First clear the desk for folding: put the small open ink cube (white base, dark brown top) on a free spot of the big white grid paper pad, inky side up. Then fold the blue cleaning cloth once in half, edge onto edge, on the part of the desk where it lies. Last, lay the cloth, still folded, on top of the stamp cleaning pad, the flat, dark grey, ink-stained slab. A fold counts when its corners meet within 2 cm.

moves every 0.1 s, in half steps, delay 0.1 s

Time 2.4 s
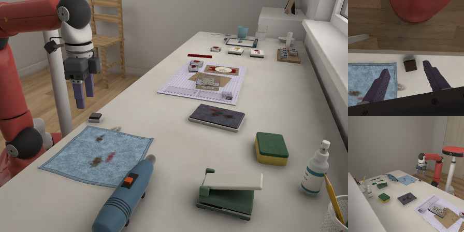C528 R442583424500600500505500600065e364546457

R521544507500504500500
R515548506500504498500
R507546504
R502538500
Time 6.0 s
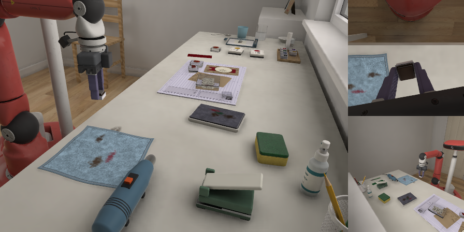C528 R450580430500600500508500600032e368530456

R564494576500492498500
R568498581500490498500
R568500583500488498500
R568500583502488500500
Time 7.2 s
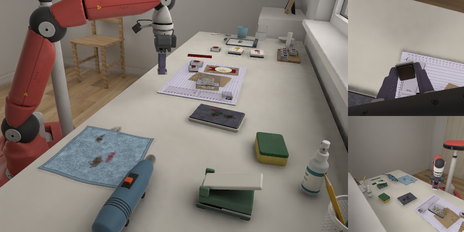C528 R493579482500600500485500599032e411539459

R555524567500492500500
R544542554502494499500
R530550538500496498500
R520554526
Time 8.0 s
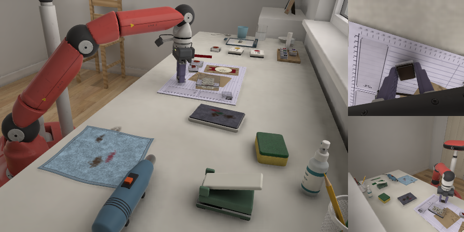C528 R509595501500600500479500598032e429552469

hold
hold
hold
R498498500502500500514
R498498500502500500512
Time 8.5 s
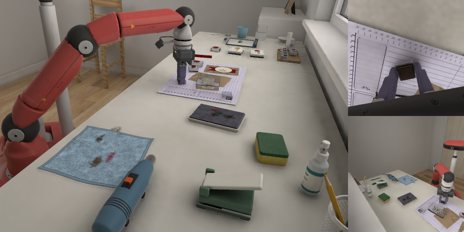C528 R509596501500600500479500598032e429552468

hold
hold
R498496500
R498474500
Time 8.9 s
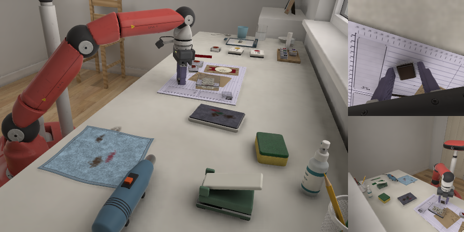C528 R509595501500600501479499598044e429552468

R496448499
R492430492
R484426480498506500500
R471442452498514500500
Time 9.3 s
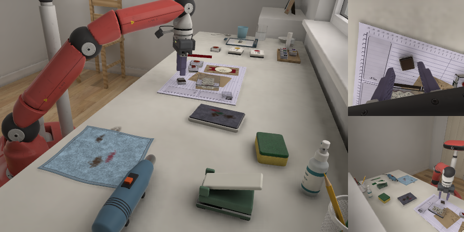C528 R508584500500600501479499598044e431553470

R454464427500520500500
R443482407500526500500
R442494403500528500500
R442498403500528500500
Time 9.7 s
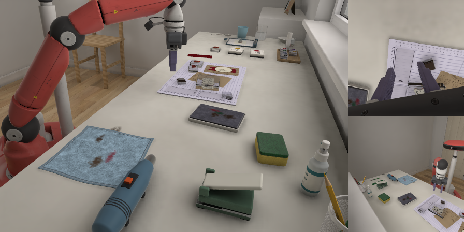C528 R499578484500600500495500600044e420545462

R442498403500528500500
R439498404500528500500
R440498403500528500500
R440498403500528500500
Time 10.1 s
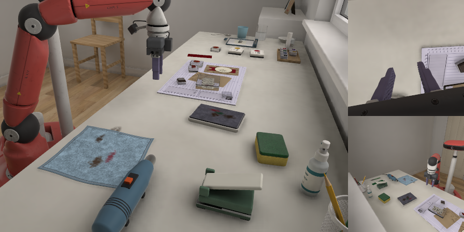C528 R487578463500600500516500599044e403536455

R442498403500528500500
R441498405500526502500
R442498403500526502500
R442498403498528500500
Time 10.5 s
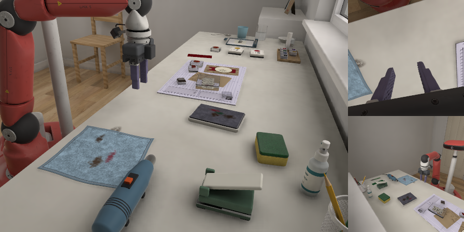C528 R475578442500600501535499594044e390532452

R441498405498528500500
R439498404500528500500
R440498403500528502500
R440498403500528502500
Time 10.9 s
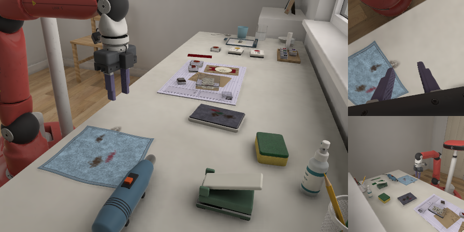C528 R463578421501600501554499584044e382531452

R441500405500528500500
R442498403498528500500
R442498403498528500500
R441502405500526500500
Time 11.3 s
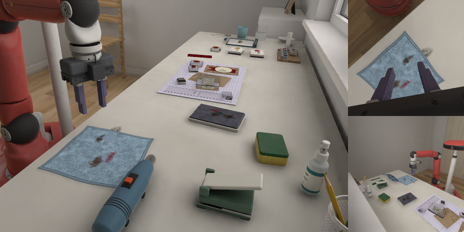C528 R451578400500600500570500571044e380531450

R442508409500526500500
R447518415498526501500
R450524420498524501500
R455528431500520500500
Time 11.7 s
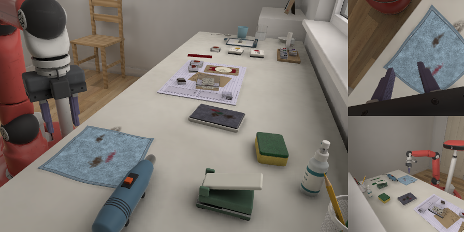C528 R440580381500600500583500556044e381531446

R465526444500516500500
R479516468
hold
hold
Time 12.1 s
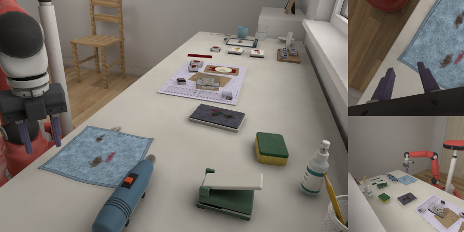C528 R434585371500600500587500549044e384532442

hold
R495516503
R491534502
R491542502
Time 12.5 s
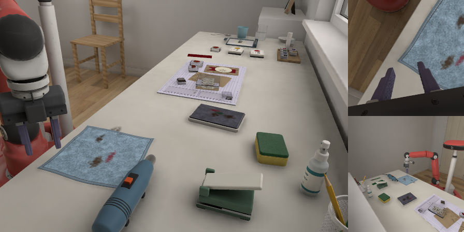C528 R434588371500600500587500549044e383532442

R491540502
R493536502
R496532501
R498518501
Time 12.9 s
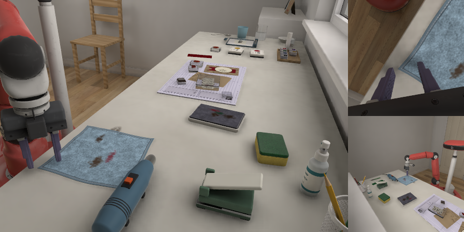C528 R433596372500600500587500549044e382532443

hold
hold
R498502500500500500460
R498502500500500500460
R498502501500500500460
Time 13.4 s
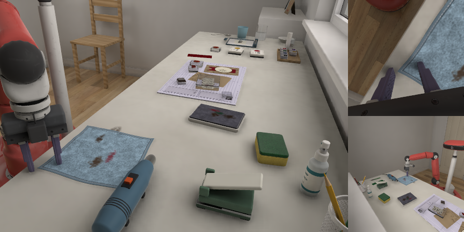C528 R433598372500600500587500549043e382532443

R498502501500500500490
R498502501500500500493
R498502500500500500492
R498502500500500502494
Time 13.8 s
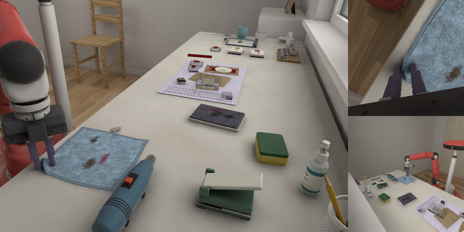C528 R433598372501600500587499549012e382532443

hold
hold
hold
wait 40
R499494504500496500500
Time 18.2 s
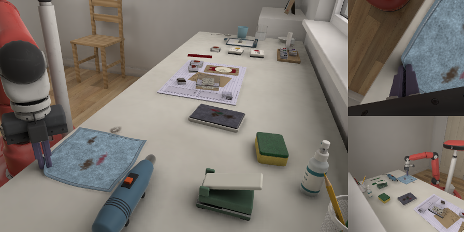C528 R433597372500600500587500549003e383532443

R501452511500474500500
R506406524500448500500
R515380555500422498500
R525390591500402500500
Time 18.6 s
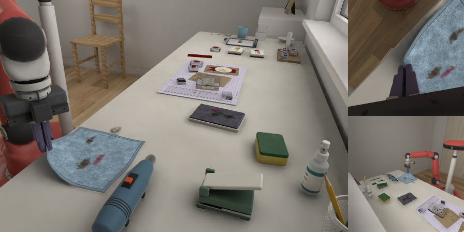C528 R434585375500600500572500570003e381532444

R532438629500394500500
R534498655500390500500
R522558642500392500500e436496542
R510594610502400500500
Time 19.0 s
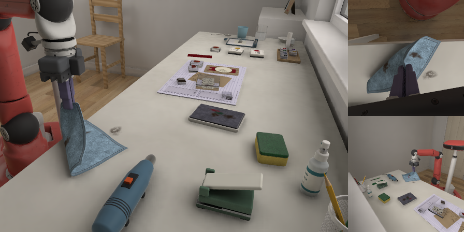C528 R440576403500600499502501600003e373530453

R499596570502422500500
R494576540502448500500
R494540517500474498500
R497514505500492498500
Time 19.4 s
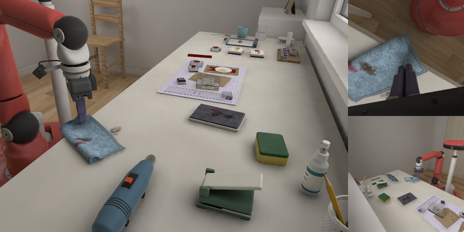C528 R440595416499600500453500588003e364530457

hold
hold
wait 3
R498498500500500500527
hold
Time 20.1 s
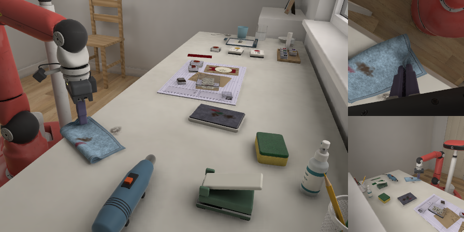C528 R440595417500600500452500588003e363530457

hold
hold
R500500502500504500500
R497504514500522500500
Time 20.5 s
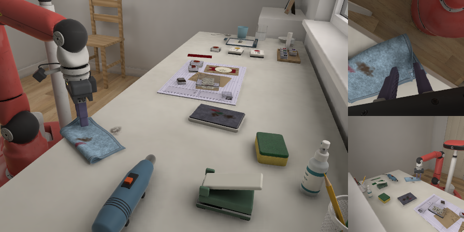C528 R440595417500600500452500588030e363530457

R496508526500540500500
R493504537500538500500
R491502545500528500500
R491504545500522500500
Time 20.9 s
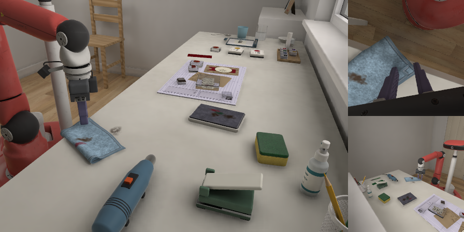C528 R439596423500600500474500597030e361531459

R492506541500516500500
R494504525500508500500
hold
hold
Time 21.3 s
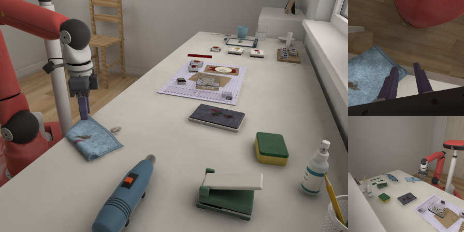C528 R438597430500600499484501599030e357531461

R500500498502500500500
hold
hold
hold
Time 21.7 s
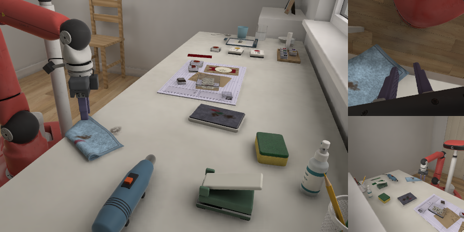C528 R438597430500600500484500599030e357531461

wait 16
R498496501
R497478503
R499456504
R502440500500498498500
R506436493500494500500
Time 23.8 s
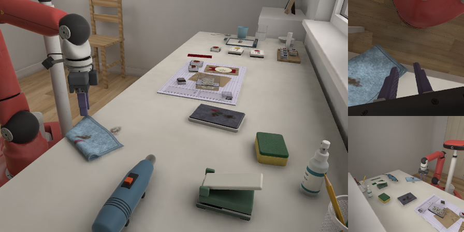C528 R438593430500600500484500599030e357531461

R516446469500484500500
R529462441500474500500
R538482421500468500500
R543498412500464500500
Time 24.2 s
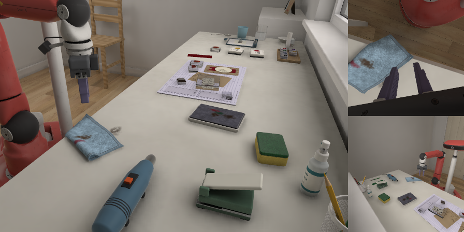C528 R442581424500600500473500596030e362531459

R543506410500462500500
R543506410500462500500
R545504412498464500500
R542504414499466498500
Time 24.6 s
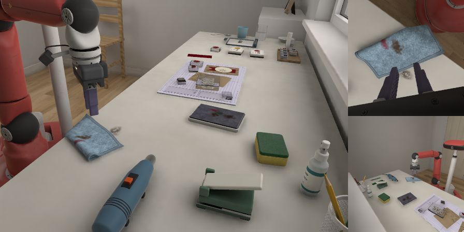C528 R452582405499600501447499585030e378530451

R535504426499468498500
R527502441500474500500
R515500467500486500500
hold
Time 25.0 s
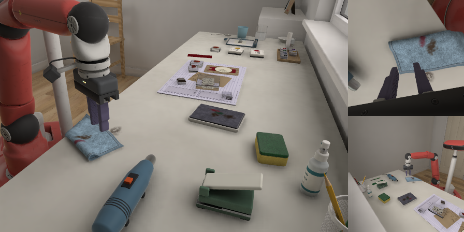C528 R460583389500600501429499571030e392533442

hold
hold
hold
hold
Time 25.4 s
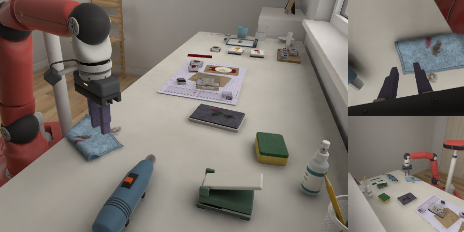C528 R461583388500600501428499570030e393534442

R495518505498500500514
R492538508
R489548510
R490548508
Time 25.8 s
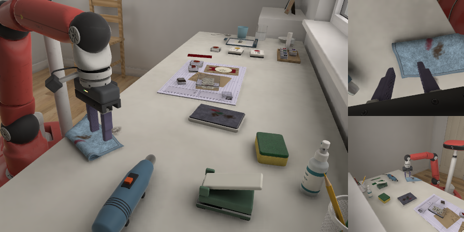C528 R460588389500600500428500570044e391533442

R492544506
R495538503
R498522501
hold
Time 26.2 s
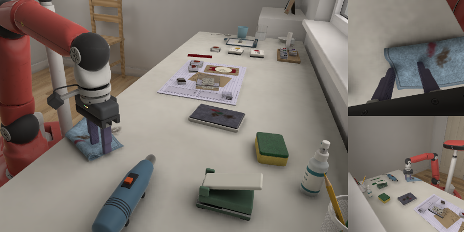C528 R459597390500600500428500570044e390533443

hold
R498502500502500500490
R498502501502500500490
R498502501500500500490
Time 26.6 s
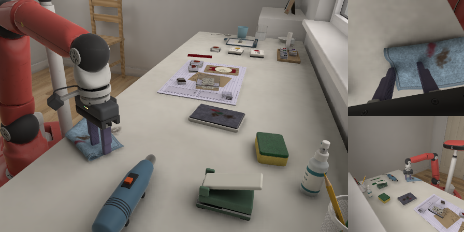C528 R459597390500600500428500570035e390533443

R498502501500500500490
R498502501502500500490
R498502501502500500490
R498502501500500500490
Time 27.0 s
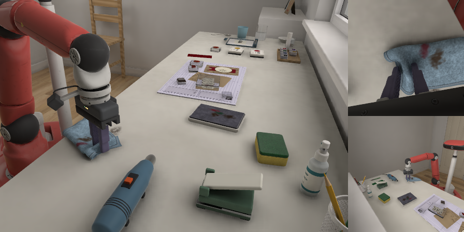C528 R459597390500600500428500570016e390533443

R498502501500500500493
R498502501500500500494
hold
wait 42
R492478506
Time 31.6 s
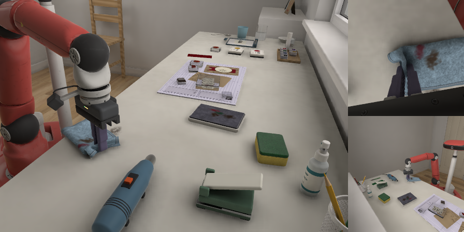C528 R459597390501600500428501570007e390533443

R487452511
R481426518
R478412521
R473408524497500497500
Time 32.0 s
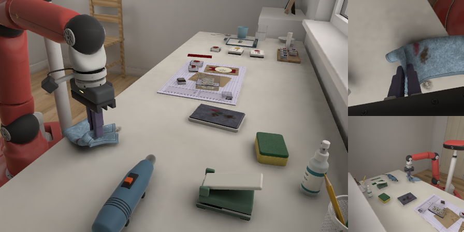C528 R456586392500600500428500570007e387532445

R471410526495498495500
R470410530493498494500
R469412532492498492500
R468414531490500489500
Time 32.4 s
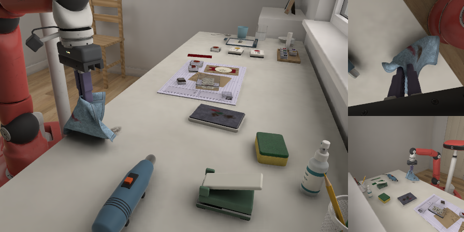C528 R450567398504600496428506569007e380531449

R466414531490500489500
R468420529492498492500
R473432526494498492500
R484460515
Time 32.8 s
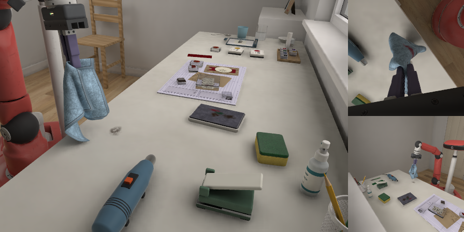C528 R444550404512599489428516567007e372530454

hold
R498500500500500500500
hold
hold
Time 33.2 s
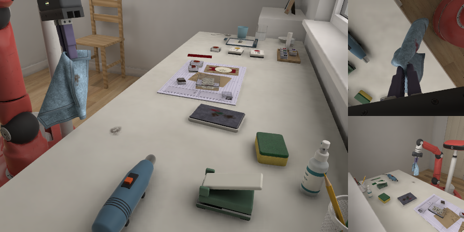C528 R443546405513598488428518567007e371530455

hold
hold
hold
hold
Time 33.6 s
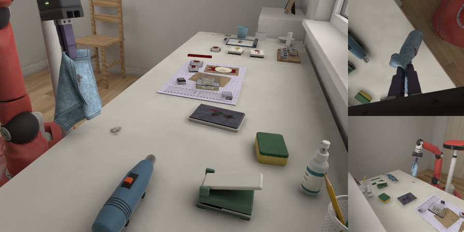C528 R443546405513598488428518567007e371530455

hold
hold
hold
hold
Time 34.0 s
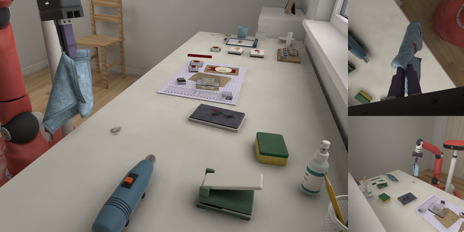C528 R443546405513598488428518567007e371530455

hold
hold
hold
hold
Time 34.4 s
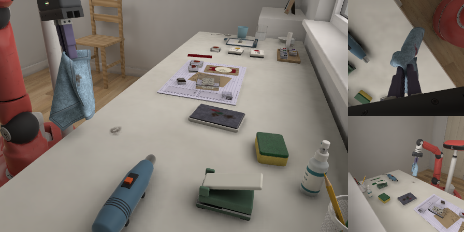C528 R443546405513598488428518567007e371530455

hold
hold
hold
hold
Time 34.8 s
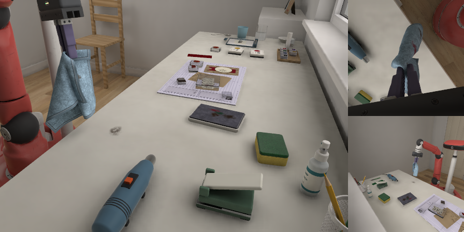C528 R443546405513598488428518567007e371530455

hold
hold
hold
hold
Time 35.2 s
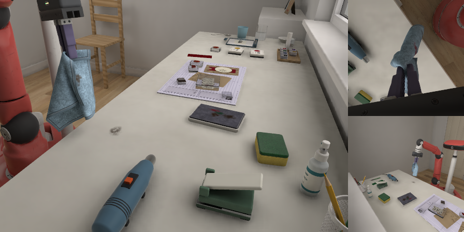C528 R443546405513598488428518567007e371530455

hold
hold
hold
hold
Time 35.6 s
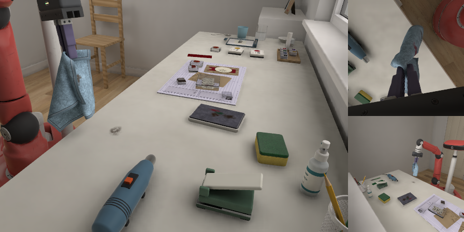C528 R443546405513598488428518567007e371530455

hold
hold
hold
hold
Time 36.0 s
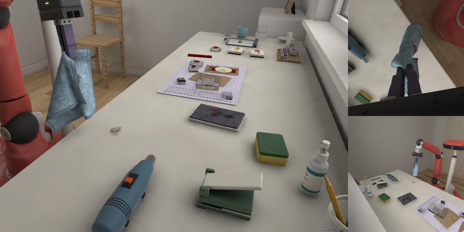C528 R443546405513598488428518567007e371530455

hold
hold
hold
hold
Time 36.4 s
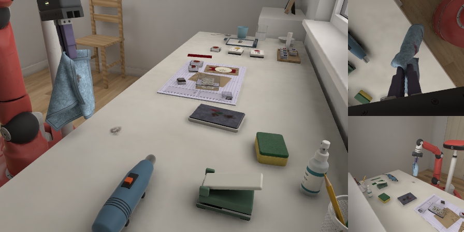C528 R443546405513598488428518567007e371530455

hold
hold
hold
hold
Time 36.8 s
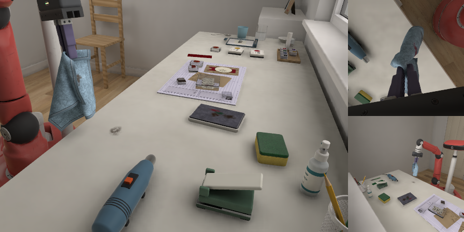C528 R443546405513598488428518567007e371530455

hold
hold
hold
hold
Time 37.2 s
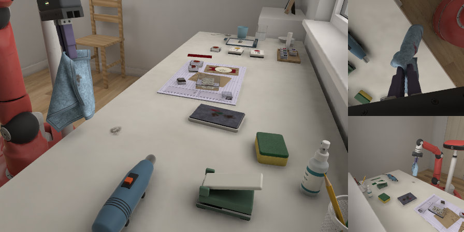C528 R443546405513598488428518567007e371530455

hold
hold
hold
hold
